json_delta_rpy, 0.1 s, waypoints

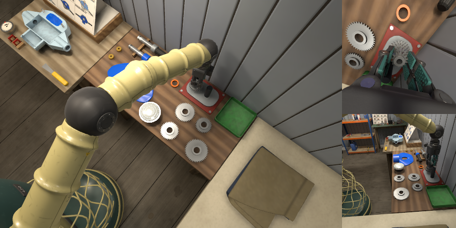R 979 -194 107, 0 0 -100, 97 25 0, 35. Camera 539 -383 1030, 24 19 -95, 63 -78 0

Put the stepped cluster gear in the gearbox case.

{"arm": {"position": {"x": 0.0, "y": 0.0, "z": -18.0}, "rotation": {"roll": 0.0, "pitch": -0.3, "yaw": 0.1}, "grip": 0.00}}
